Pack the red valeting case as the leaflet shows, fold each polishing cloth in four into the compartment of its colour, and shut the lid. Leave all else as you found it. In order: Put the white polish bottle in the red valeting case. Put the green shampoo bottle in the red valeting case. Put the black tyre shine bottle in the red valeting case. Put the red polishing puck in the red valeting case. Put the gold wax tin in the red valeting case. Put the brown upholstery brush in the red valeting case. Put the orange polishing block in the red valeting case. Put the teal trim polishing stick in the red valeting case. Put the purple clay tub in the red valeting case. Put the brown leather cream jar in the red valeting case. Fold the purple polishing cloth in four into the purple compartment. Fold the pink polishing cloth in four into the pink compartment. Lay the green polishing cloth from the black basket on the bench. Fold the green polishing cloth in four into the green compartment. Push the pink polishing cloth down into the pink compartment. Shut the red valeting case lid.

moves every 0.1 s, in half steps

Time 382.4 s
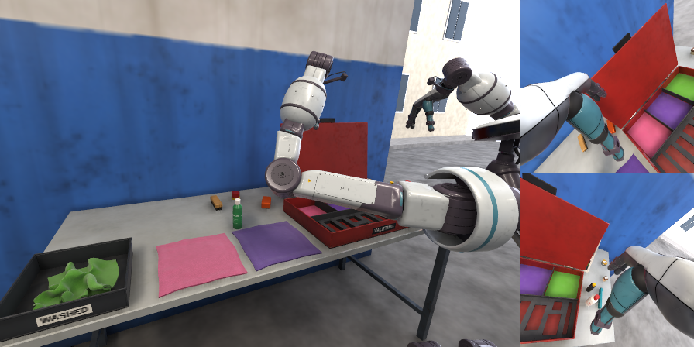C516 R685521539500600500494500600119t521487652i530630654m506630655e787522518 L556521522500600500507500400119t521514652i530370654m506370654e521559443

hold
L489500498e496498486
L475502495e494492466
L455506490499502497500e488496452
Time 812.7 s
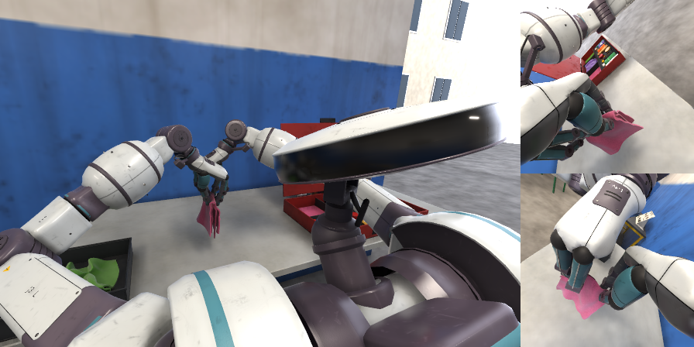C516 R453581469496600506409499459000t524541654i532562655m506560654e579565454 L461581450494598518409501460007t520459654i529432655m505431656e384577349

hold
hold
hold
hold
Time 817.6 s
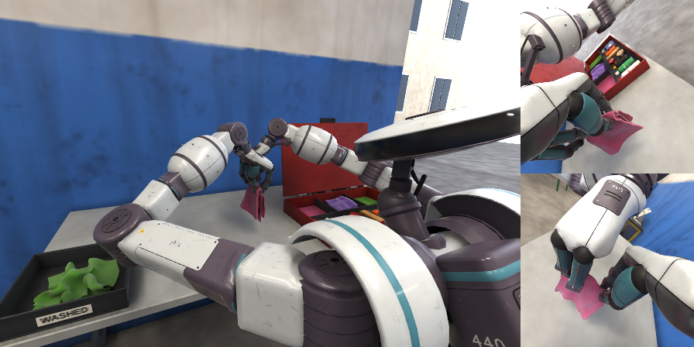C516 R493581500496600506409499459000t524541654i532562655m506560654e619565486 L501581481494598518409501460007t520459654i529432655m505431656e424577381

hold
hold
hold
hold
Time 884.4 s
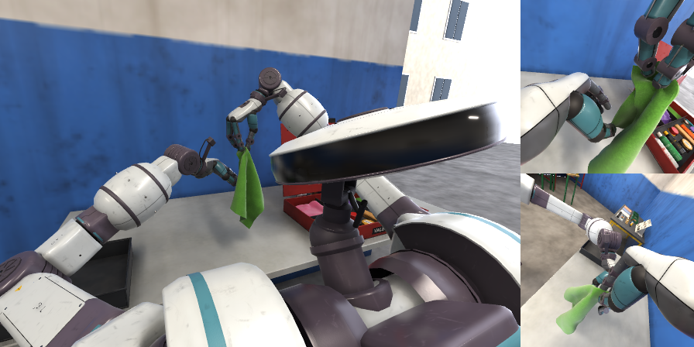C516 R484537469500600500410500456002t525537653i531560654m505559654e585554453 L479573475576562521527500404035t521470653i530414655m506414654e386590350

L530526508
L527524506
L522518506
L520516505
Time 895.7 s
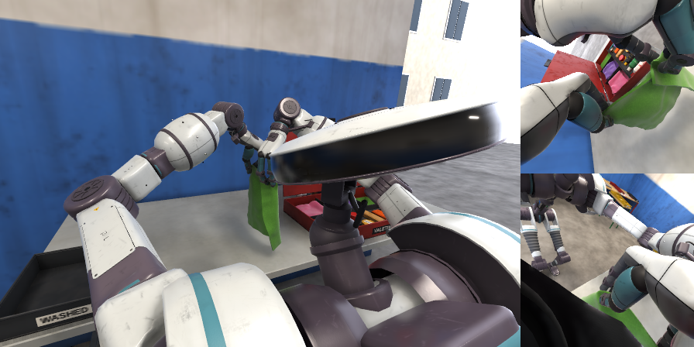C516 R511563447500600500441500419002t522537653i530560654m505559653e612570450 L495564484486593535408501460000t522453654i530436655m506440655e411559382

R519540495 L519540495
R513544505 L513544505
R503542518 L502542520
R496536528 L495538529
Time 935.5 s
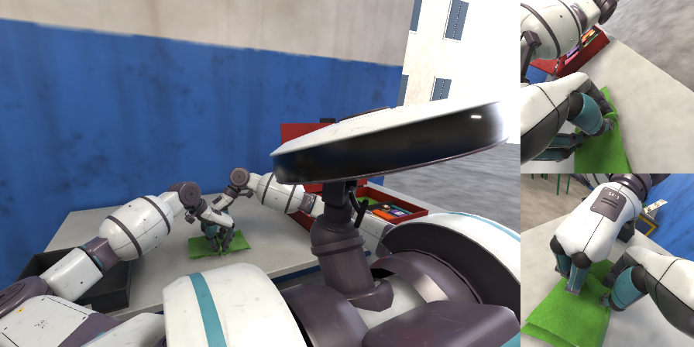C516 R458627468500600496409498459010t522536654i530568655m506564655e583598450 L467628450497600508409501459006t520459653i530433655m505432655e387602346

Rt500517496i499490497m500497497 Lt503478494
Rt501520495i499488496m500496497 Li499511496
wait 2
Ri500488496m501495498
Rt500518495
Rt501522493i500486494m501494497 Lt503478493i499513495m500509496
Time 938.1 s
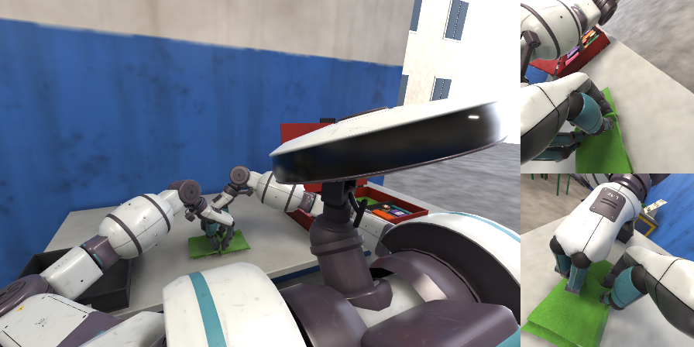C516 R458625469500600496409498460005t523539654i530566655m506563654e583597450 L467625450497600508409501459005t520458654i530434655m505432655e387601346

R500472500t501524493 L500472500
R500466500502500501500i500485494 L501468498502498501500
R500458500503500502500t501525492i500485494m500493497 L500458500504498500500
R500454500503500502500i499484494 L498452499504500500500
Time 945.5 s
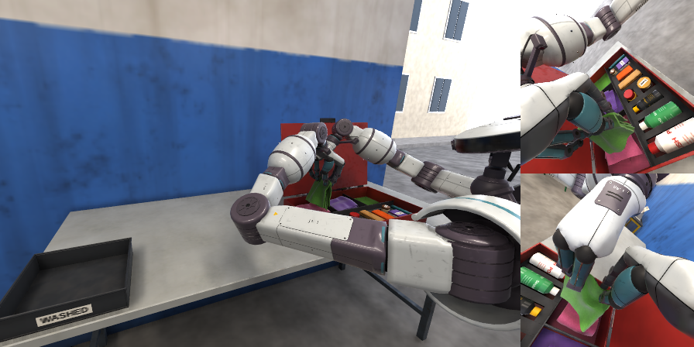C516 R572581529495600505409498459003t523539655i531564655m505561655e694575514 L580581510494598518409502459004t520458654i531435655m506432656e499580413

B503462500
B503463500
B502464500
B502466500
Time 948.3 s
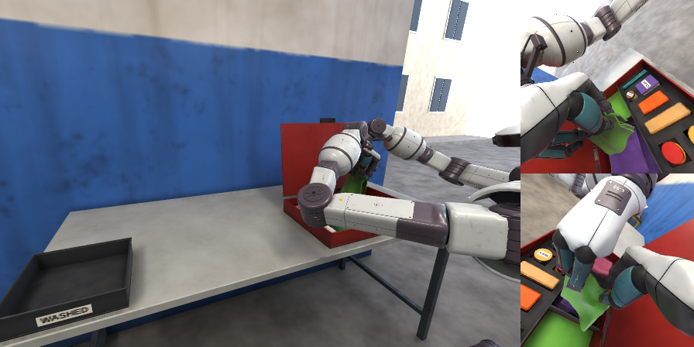C516 R621581555496600505409498459003t523539655i531564655m505561655e743575541 L629581537494598518409502459004t520458654i531435655m506432656e549580440

hold
hold
R500500500 L500500500
hold
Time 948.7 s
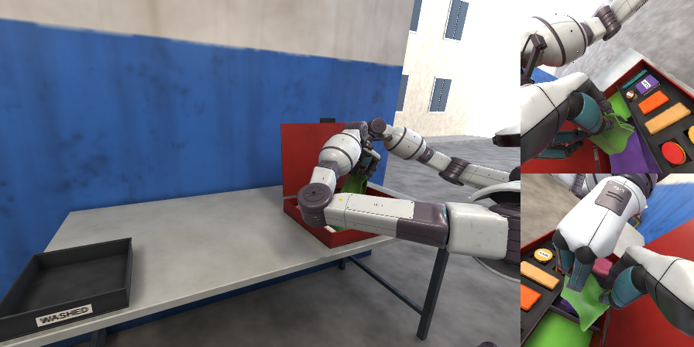C516 R621581555496600506409498459003t523539655i531564655m505561655e743575541 L629581537494598518409502459004t520458654i531435655m506432656e549580440

hold
hold
hold
R506498506 L505498503
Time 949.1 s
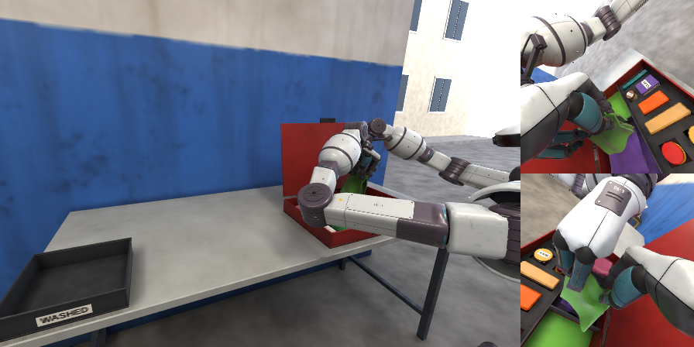C516 R621581555496600506409498459003t523539655i531564655m505561655e743575541 L629581537494598518409502459004t520458654i531435655m506432656e549580440

R513496510 L513496510
R521494516 L522494515
R527494520 L527492518
R533492523 L531490522
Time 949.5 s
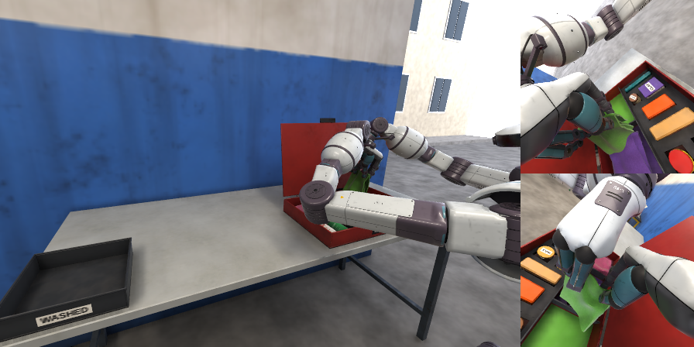C516 R626580559495600506409498459003t523539655i531564655m505561655e746575541 L634580540494598517409502459004t520458654i531435655m506432656e551579444

R536492525498500499500 L536492525
R538490526 L539492525500500500500
R539492525 L539490525
R539492525e526492499 L539490525
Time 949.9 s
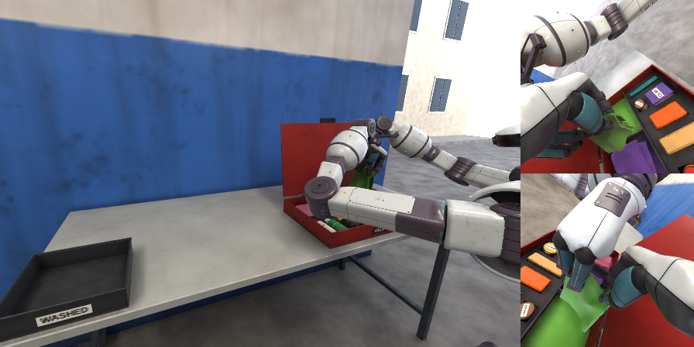C516 R634578564496600505409498459003t523539655i531564655m505561655e751574541 L642578546494598517409502459004t520458654i531435655m506432656e557578452

R538492526e526490499 L538492526500500500500
R535492527 L539494525
R536496525 L539496525
R539496525 L537494524e524486527
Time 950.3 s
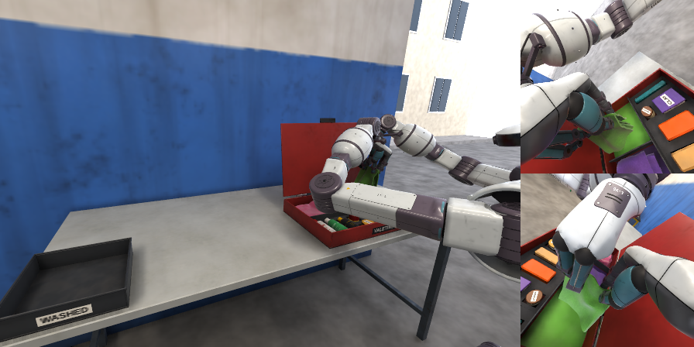C516 R642577570496600505409498459003t523539655i531564655m505561655e756573541 L650577551494598517409501459004t520458654i531435655m506432656e563576458

R539496525 L540494523
R537496524 L540494523
R539496525 L540496523
R539498525498500499500 L537496524500502500500
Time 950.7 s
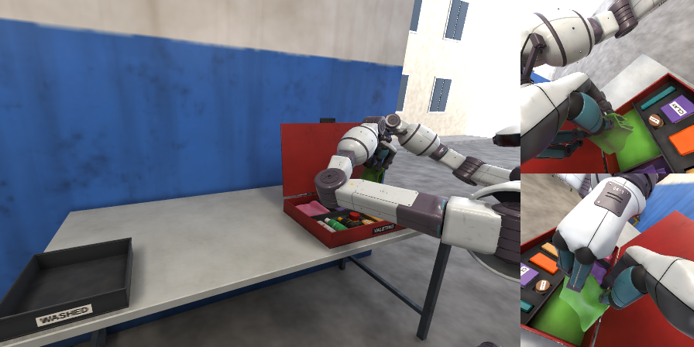C516 R650576575496600505409498459003t523539655i531564655m505561655e760574540 L658576556494598517409501459004t520458654i531435655m506432656e568573465

R539498525e522494499 L540498523
R537500524e522492499 L540498523
R539500525 L540498523
R537500524 L541498521
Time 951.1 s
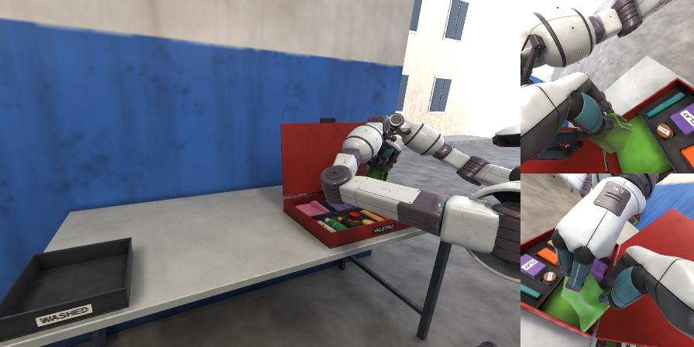C516 R658576580496600504409498459003t523539655i531564655m505561655e765573540 L667576561494599516408501460004t520458654i531435655m506432656e575572471

R540502523 L540502523e528490523
R540502523 L542500524e529488521
R540502523 L542500524
R538500522 L541500521
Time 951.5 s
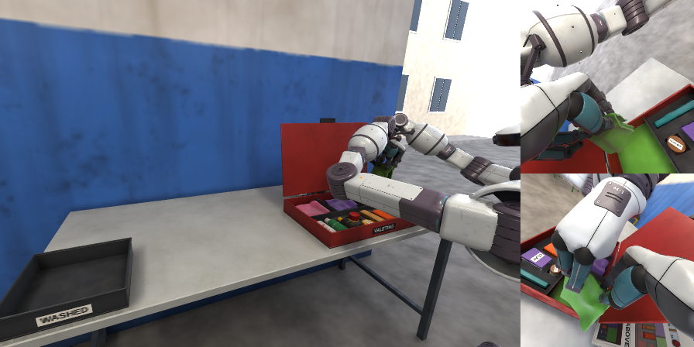C516 R666576584496600504409498459003t523539655i531564655m505561655e770573539 L675576566494599516408501460004t520458654i531435655m506432656e582570476

R540502523 L539502520
R540502523 L541502521
R538504522 L543502522
R540504523 L541502521
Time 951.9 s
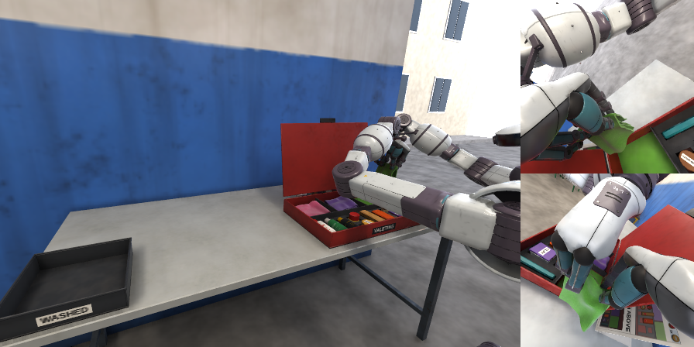C516 R675577589496600504409498459003t523539655i531564655m505561655e773574538 L684577570494599516408501460004t520458654i531435655m506432656e589569480

R540504523 L542502519
R541504521e521494496 L542504519e531490518
R542506519e524494495 L542506519
R542508519 L541508517
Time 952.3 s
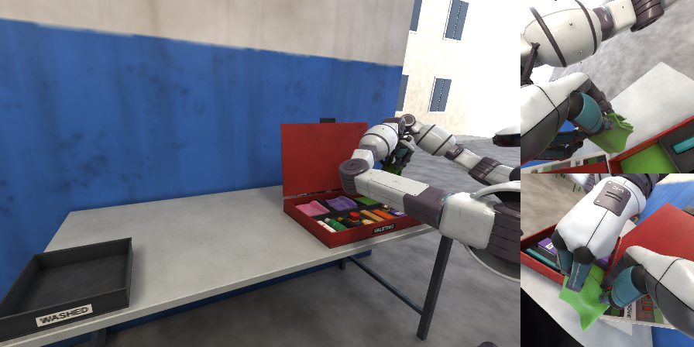C516 R684578593496600504409498459003t523539655i531564655m505561655e778573537 L692578574494599516408501460004t520458654i531435655m506432656e596568484

R538514517 L541514517
R534522517 L537520516
R530528515 L530526515
R517536510 L518534508
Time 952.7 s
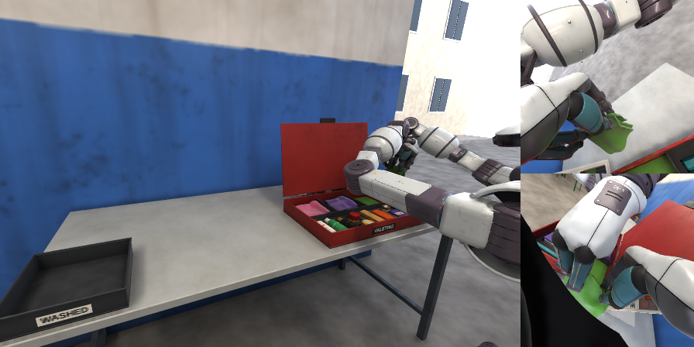C516 R691583597496600504409498459003t523539655i531564655m505561655e782575536 L699582578494599516408501460004t520458654i531435655m506432656e603569487

R501540503 L504542500
R487542495 L490542494
R478540490 L478538490e473522487
R470532488 L471532486
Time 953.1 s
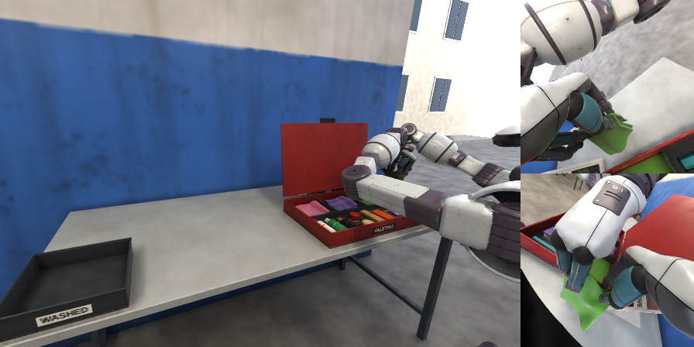C516 R688591596496600504409498459003t523539655i531564655m505561655e783580535 L697591577494598517408501460004t520458654i531435655m506432656e600574486

R467524486e492506502 L466526483
R463520484 L463520481
R462516483 L463518481
R462518483 L462516483
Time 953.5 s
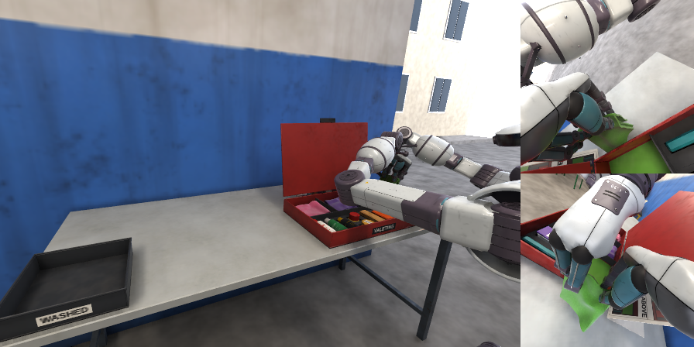C516 R680595592496600504409498459003t523539655i531564655m505561655e781582535 L689595573494598517408502460004t520458654i531435655m506432656e593578482

R463518484 L461518484
R463520484 L462520483
R461520484 L462522483
R461520484 L463520484e466510478
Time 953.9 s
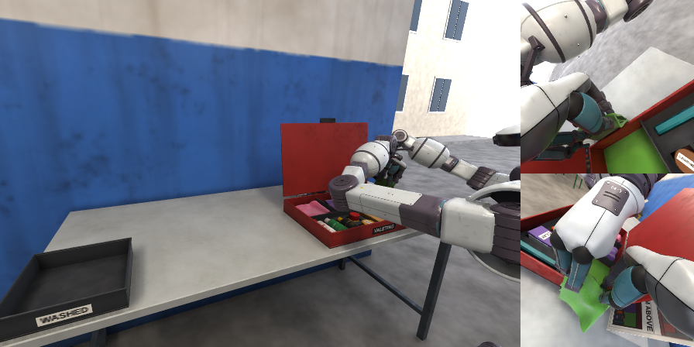C516 R672599588496600504409498459003t523539655i531564655m505561655e778585536 L681600570494598517408502460004t520458654i531435655m506432656e586582477

R463522484e486506504 L463520484
R464524482 L464522482
R463522484 L466524483
R465528485 L466528483
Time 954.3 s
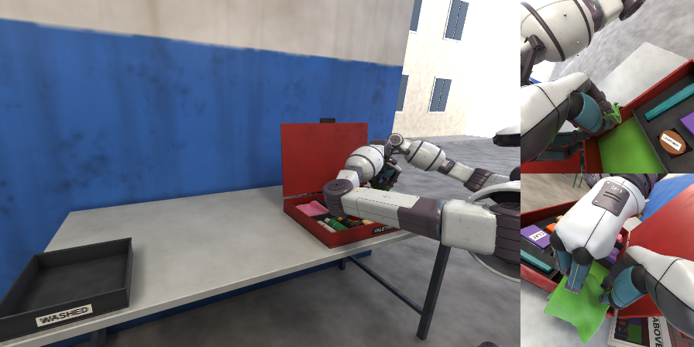C516 R664604585496600504409498459003t523539655i531564655m505562655e774587536 L674605566494598517408502460004t520458654i531435655m506432656e579585472

R466528487 L465526485
R469528487 L465528485
R468526484 L467526486
R465526485 L467526486
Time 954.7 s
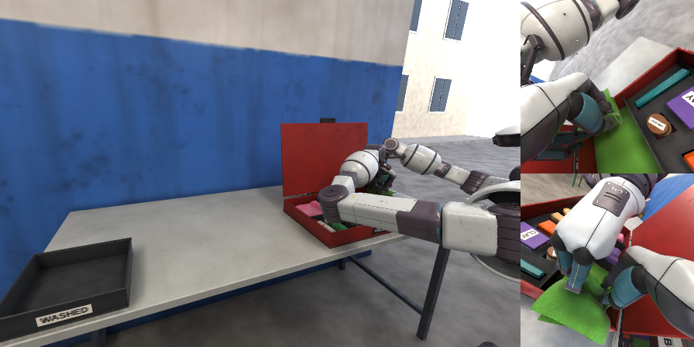C516 R657610582496600504409498459003t523539655i531564655m505562655e771590537 L666610563494598517408502460004t520458654i531435655m506432656e574590467

R465526485 L468526484
R465526485e483508502 L466526483
R465526485 L465524485
R465522485 L463522484
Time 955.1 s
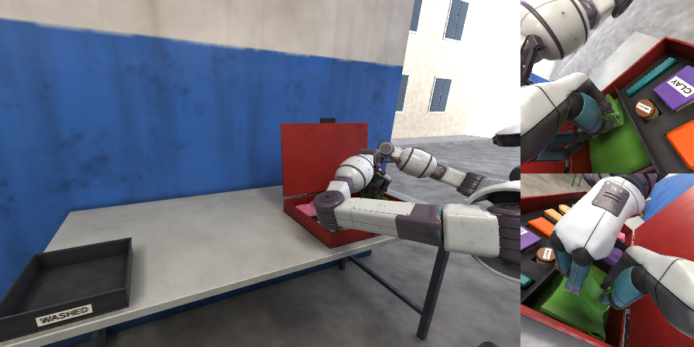C516 R650616578496600504409498459003t523539655i531564655m505562655e767592537 L659616560494598517408502460004t520458654i531435655m506432656e569593461

R463520484 L463518484
R462514485 L462512483e473502471
R467510486 L464510482
R472506489 L470508485
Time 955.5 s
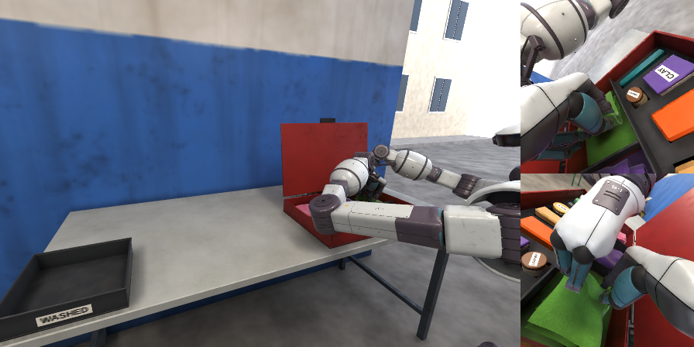C516 R643618575496600504409498459003t523539655i531564655m505562655e762594537 L651618556494598517408502460004t520458654i531435655m506432656e563595455

R476506489 L476506489
R482504492 L482504492
R487502495 L485502494
hold
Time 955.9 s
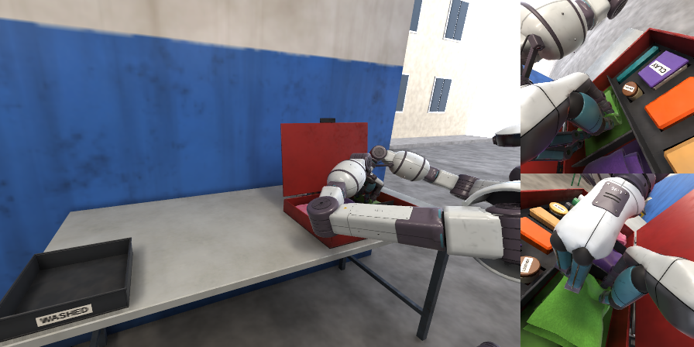C516 R639619573496600504409498459003t523539655i531564655m505562655e759595537 L648619555494598517408502460004t520458654i531435655m506432656e561596452

hold
hold
hold
hold
Ri498484494 Li498513495
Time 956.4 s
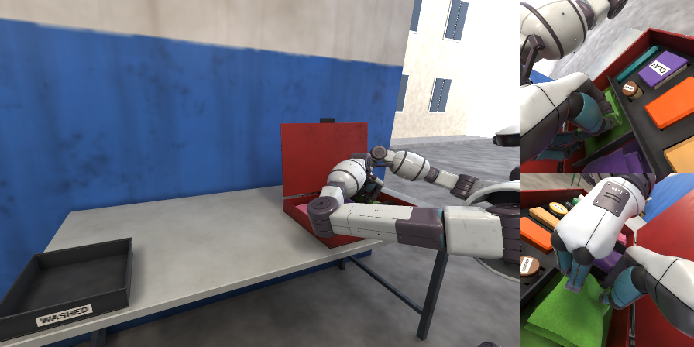C516 R639619573496600504409498459003t523539655i531564655m505562655e759595537 L648619555494598517408501460004t520458654i531435655m506432656e561596452

Rt500519494i499492497m501500498 L500498500t502484495i498506497m500504497
R501496503t499505497i499509501m501512500 L500494500t501498498i499492499m500493498
R501492503t498495498i500518501m501523502 L502492501t501508499i499485501m500486499
R502488501t498494498i499519500m500519500 L503488499t502511500i500483500m500487499
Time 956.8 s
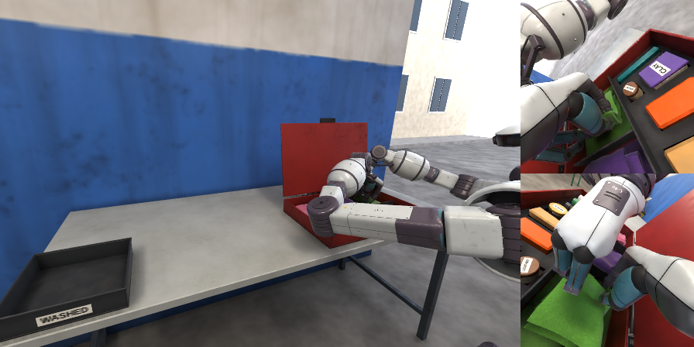C516 R639618574496600504409498459012t522539653i530570657m506572655e759595538 L648618555494598517408501460012t520458653i530428655m506425655e561595452

R503484499t498492499i500518497m500513499 L503484499t502512500i500486499m500490499
R503478499t499496500i500509498m500503499e500482504 L502478501t500505500i500494499m500496500
R500470500t500499501i500502499 L502472501t500501500i500499500
R502460501m500499500 L498458496t500499500m500501500
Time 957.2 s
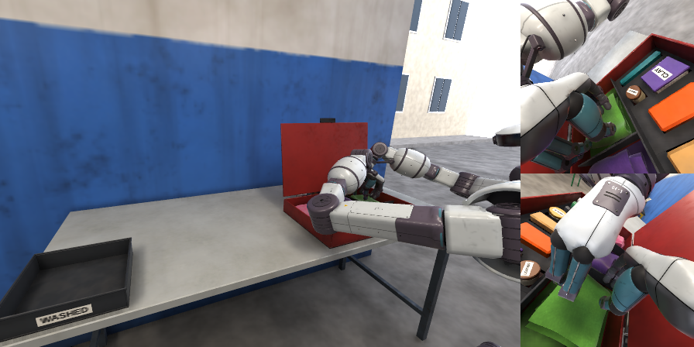C516 R639614574496600504409498459033t521532653i530586654m506584655e759592538 L648614555494598517408501460033t521469653i530416654m506416654e561593453

R504448498 L491444492t500499500m500501500
R511432497500506500500i500499500 L471434486498498499500e482462492
R522424494498512499500e520462505 L452436479e474464481
R542430494498520499500 L428452477497500498500e469476466
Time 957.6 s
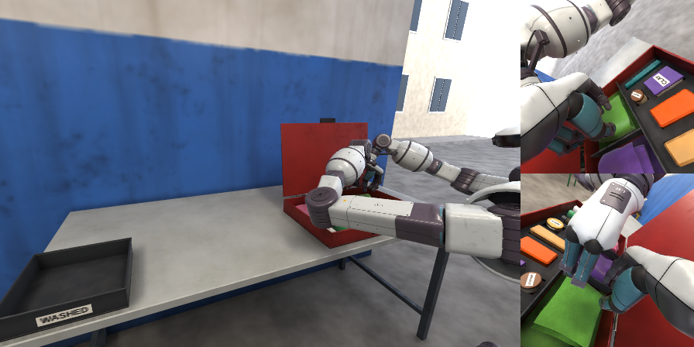C516 R642601573496600504407498463031t521532654i530584654m506584654e761586539 L642601552494599516409501459031t522468653i530417655m506416654e558587451

R560438493498526499500 L416470477e468486459
R571450492498528499500 L409484478494500499500e468494456
R571454488498528499500 L408488479494500499500e469496457
R565460484497528501500 L406492478494500499500e471496458
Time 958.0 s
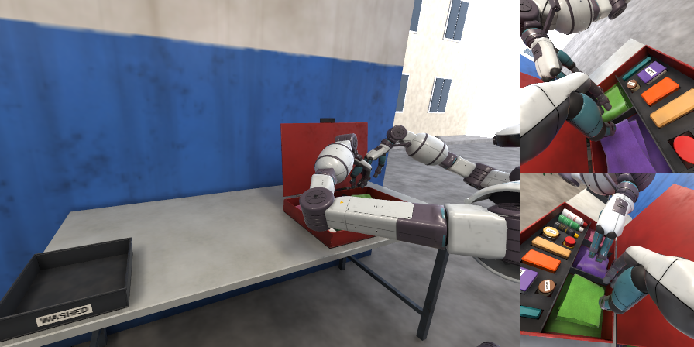C516 R654590572498600504402498480031t521532654i530584654m506584654e776580537 L627597547496599514409502459031t522468653i530417655m506416654e551585442

R555464481497530501500 L406494478e474496457
R544470479498532499500 L406498478494500499500e477496459
R538472478498532499500 L405500480494500499500e480496463
R536476477497530501500 L404504482494500499500e480498466
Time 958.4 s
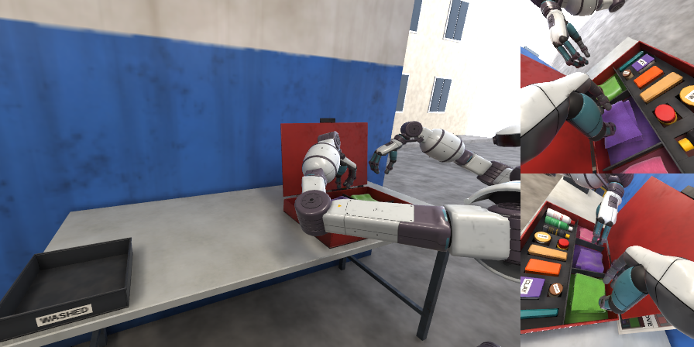C516 R666582567498600503400498505031t521532654i530584654m506584654e788577533 L604595542498599510409502460031t522468653i530417655m506416654e546584433

R537478475497530501500 L403506484494500499500e483498469
R537480473498532499500 L407506486494500499500e487496474
R535478472498532499500 L407508486494500499500e490494478
R534480469497530498500 L407512486494500499500e490496481
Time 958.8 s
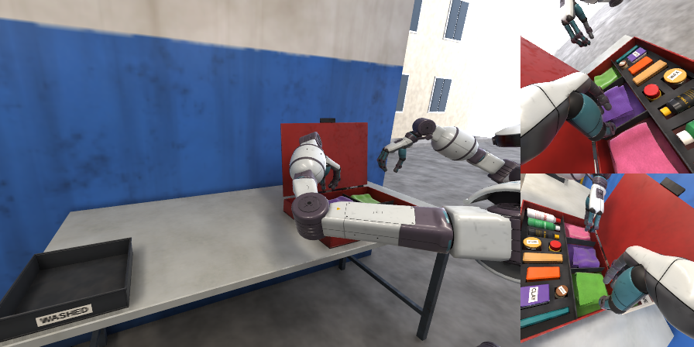C516 R674577561499600502404498528031t521532654i530584654m506584654e798573530 L584597539499600506408502460031t522468653i530417655m506416654e543584427

R534484469496530500500 L409516485494498499500e492498482
R530486469498530499500 L417522484494500499500e492500482
R527486469498528499500 L427526483496500500500
R521492471498522499500 L444536484
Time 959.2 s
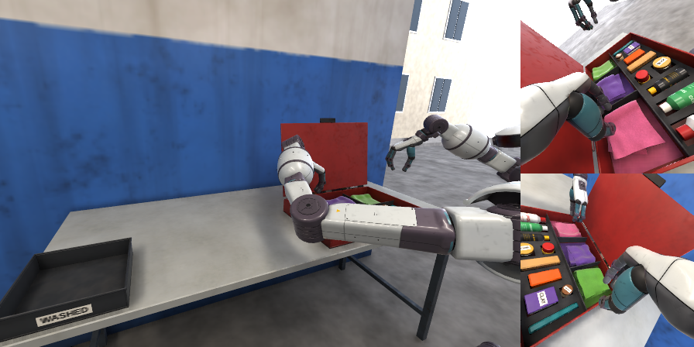C516 R680574554500600501413499549031t521532654i530584654m506584654e805571526 L566602535501600503409502459031t522468653i530417655m506416654e541585423

R517492478498518499500 L460538489
R513494482500514500500 L476536493
R510496487500510500500 L484526496
R506498494 L492514498
